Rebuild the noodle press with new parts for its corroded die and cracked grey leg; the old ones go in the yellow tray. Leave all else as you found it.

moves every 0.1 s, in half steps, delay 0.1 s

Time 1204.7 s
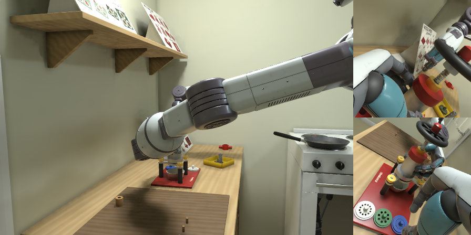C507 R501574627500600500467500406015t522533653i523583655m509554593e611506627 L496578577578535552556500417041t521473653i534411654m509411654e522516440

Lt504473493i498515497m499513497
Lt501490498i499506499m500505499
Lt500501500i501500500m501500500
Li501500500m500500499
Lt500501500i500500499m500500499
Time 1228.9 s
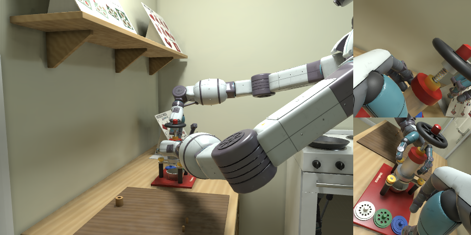C507 R501574626500600500467500406015t522533653i523583655m509554593e611506627 L498579577520535592598499479068t521486653i533398655m509398654e537546411

L506500504501462502500e555576524
L508502503502462499500e557574532
L509500504503462501500e553566538
L509502504501462502500
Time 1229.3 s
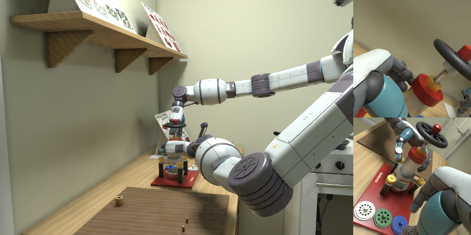C507 R501574626500600500467500406015t522533653i523583655m509554593e611506627 L498579577495535594600499506068t521486653i533398655m509398654e548561415

L509502504500462500500
L510502506500462500500
L510502506501462502500e544542565
L508500507501462502500e542536569
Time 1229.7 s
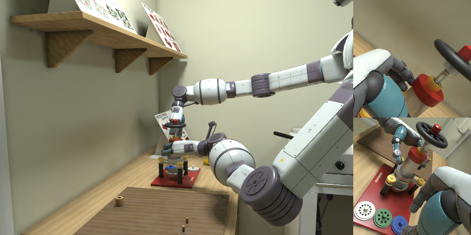C507 R501574626500600500467500406015t522533653i523583655m509554593e611506627 L499579577470535589595500533068t521486653i533398655m509398654e558572424

L506500508501462502500e540530574
L507502510500460500500e540526578
L507502510500460500500e539520581
L508500512500462500500e537516582
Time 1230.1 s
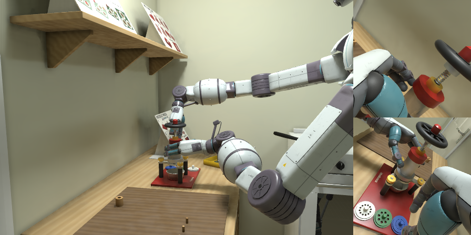C507 R501574626500600500467500406015t522533653i523583655m509554593e611506627 L499579577444535575580500560068t521486653i533398655m509398654e568579442

L507500510501462502500e536510583
L507502510500462500500e535504586
L507502510500462500500e531498587
L508502512498462501500e526492586
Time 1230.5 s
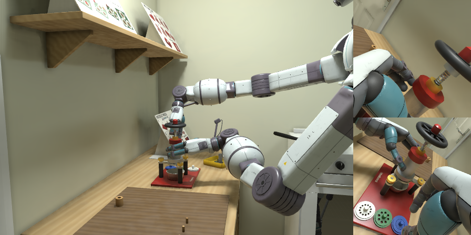C507 R501574626500600500467500406015t522533653i523583655m509554593e611506627 L499578577428534560564499577068t521486653i533398655m509398654e573581454

L505502511498466501500e509482574
L503498510500472500500e491472561
L501496506500480500500e484472544
L503500505500488500500e490480530
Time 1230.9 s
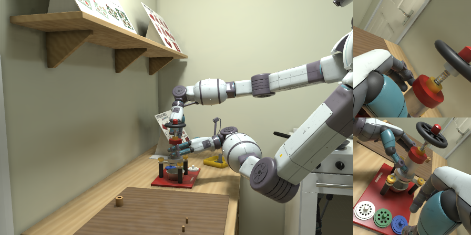C507 R501574626500600500467500406015t522533653i523583655m509554593e611506627 L500578578415534541544500590068t521486653i533398655m509398654e574576471

L499500503500494500500e495488516
Le497494508
hold
hold
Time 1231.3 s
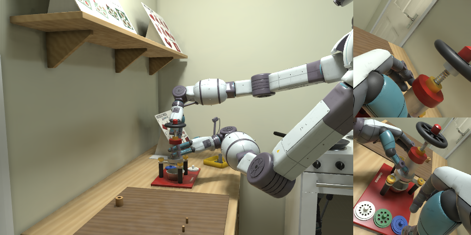C507 R501574626500600500467500406015t522533653i523583655m509554593e611506626 L500579578414534539541500591068t521486653i533398655m509398654e574575472

Lt500498500i500502500m500502500e492496502
Lt500495500i500505500m500505500
Lt500495500e488492499
Lt500495500i500505500m500505500
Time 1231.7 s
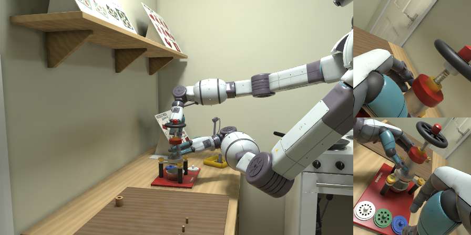C507 R501574626500600500467500406015t522533653i523583655m509554593e611506627 L500579578414534539541500591060t521483653i533402655m509402654e572574472

Lt500496500i500505500m500505500
Lt500496500i500505500m500505500
Lt500496500i500506500m500505500
Lt500496500i500506500m500505500
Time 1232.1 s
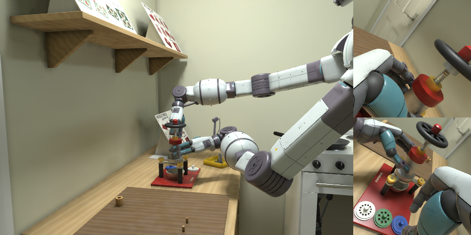C507 R501574626500600500467500406015t522533653i523583655m509554593e611506627 L500578578414534539541500591050t522478653i533408655m509408654e572573472

Lt500496500i500506500m500505500
Lt500501500i500501500m500501500
L500500500500504500500t501488498i500506498m500505498
L499500498500510500500t502474494i499512497m500511496
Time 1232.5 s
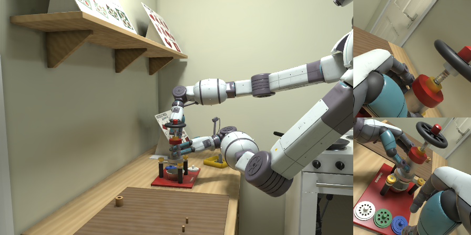C507 R501574626500600500467500406015t522533653i523583655m509554593e611506627 L500578578414534539541500591047t522477653i534411655m509410655e572573472

L498500496500518500500t503465490i498517495m499516494
L498500496500522500500i498517496
L498498496500524500500t503466491i498519496m499517495
L498498496500524500500t503466490
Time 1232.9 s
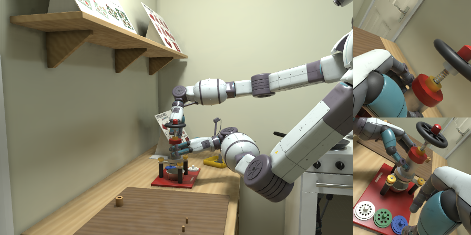C507 R501574626500600500467500406015t522533653i523583655m509554593e611506627 L500578578421535551555500584042t522474653i534412654m509411654e569575463

L498500496500524500500e477500447
L498500496500524500500e474498446
L496500497500524500500e477496447
L496500497500524500500e480496447
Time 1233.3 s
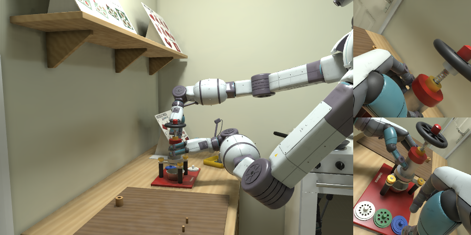C507 R501574626500600500467500406015t522533653i523583655m509554593e611506627 L500579577431535564568500573042t522474653i534412655m509411654e564575452

L496500497500524500500e481494449
L496500497500524500500e479492450
L495500498502524499500e479490450
L495500498502524499500
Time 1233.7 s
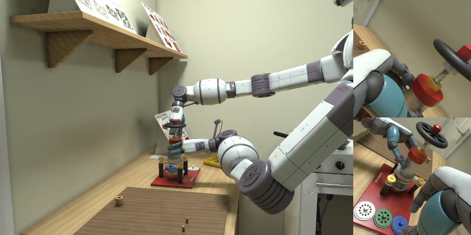C507 R501574626500600500467500406015t522533653i523583655m509554593e611506627 L499578577443535575580500560042t522474653i534412655m509411654e560573442

L497500499500524500500e494500454
L497502499501524502500e507508456
L497502499501524502500e501502457
L496502500500524500500
